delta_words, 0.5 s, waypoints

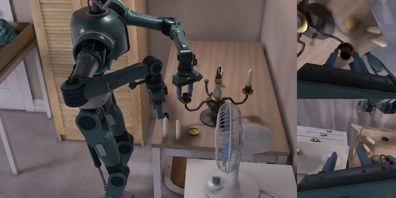R 8 858 1236, 8 100 2, -22 0 98, 60. L 139 962 1507, 0 100 0, -87 0 -50, 49. Base. Camera 1940, -2 54 84, 100 3 0

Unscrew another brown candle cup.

L down 2 tipaway 0 close 4 B500500500
